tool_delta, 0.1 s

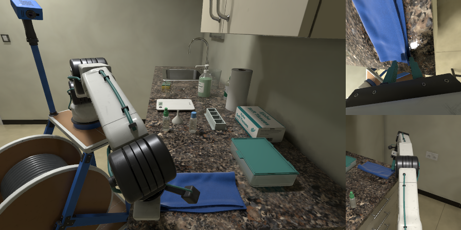R -42 382 315, -1 88 47, 1 47 -88, 32. Camera 415, 1 43 90, 100 -2 0

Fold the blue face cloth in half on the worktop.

R501498493498499500511
